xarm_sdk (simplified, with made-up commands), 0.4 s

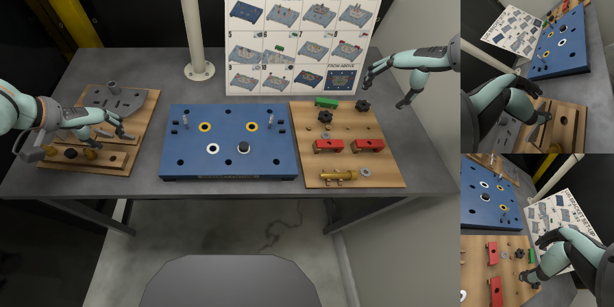R 481 -315 194, 0 0 -100, 76 65 0, 60, tips 13 3 104, 18 76 105, 3 76 105. L 433 283 100, 1 -1 -100, -71 71 -1, 37, tips 12 -14 104, 20 -64 105, 6 -64 105. Base. Head 0 50. Camera 156 0 510, 50 0 -87, 0 -100 0
right.set_servo_cartesian([480.9, -314.7, 194.0, -179.7, 0.0, 130.3])
right.set_gripper_position(635)
right.move_thumb(12.6, 3.0, 104.2)
right.move_index(17.5, 75.6, 105.1)
right.move_middle(3.4, 76.1, 105.2)
left.set_servo_cartesian([433.1, 283.3, 99.8, -179.4, -0.1, -135.0])
left.set_gripper_position(388)
left.move_thumb(12.4, -14.5, 104.3)
left.move_index(20.2, -63.8, 105.3)
left.move_middle(5.8, -63.9, 105.1)
base.move(0.0, 0.0, 0.0)
head.move(0.1, 49.9)

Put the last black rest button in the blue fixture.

right.set_servo_cartesian([480.8, -314.8, 193.9, -179.6, 0.1, 130.2])
right.set_gripper_position(633)
right.move_thumb(12.8, 3.1, 104.1)
right.move_index(17.5, 76.0, 105.0)
right.move_middle(3.0, 76.0, 105.2)
left.set_servo_cartesian([430.3, 388.3, 95.8, -179.8, 0.1, -134.9])
left.set_gripper_position(389)
left.move_thumb(12.5, -14.4, 104.4)
